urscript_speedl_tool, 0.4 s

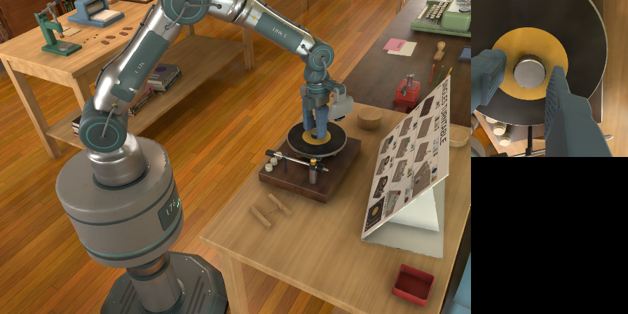R 178 762 1006, 6 99 -11, 50 -12 -86, 45. Base. Camera 876, -7 63 77, 99 10 0

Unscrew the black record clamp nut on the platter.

speedl(in_tool([0.000, -0.007, 0.015, 0.00, 0.00, 0.00]), a=5)
rq_move(152)
set_base([0.000, 0.000, 0.000])
